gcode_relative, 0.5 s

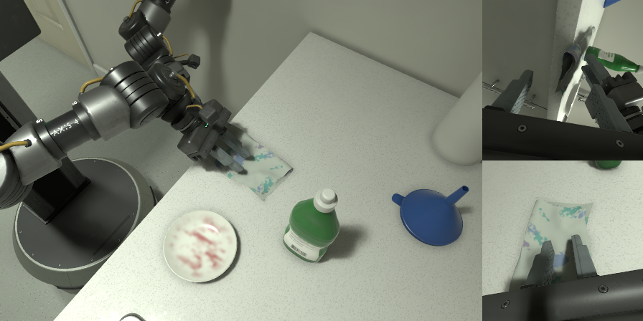R 615 211 28, 74 16 -66, 20 -98 -1, 25. L 474 256 10, 91 -26 -31, 30 -8 95, 77. Camera 824 -94 651, -29 42 -86, 82 57 1

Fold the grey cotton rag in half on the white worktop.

T1 G91 G1 X-0.8 Y0.0 Z-10.6
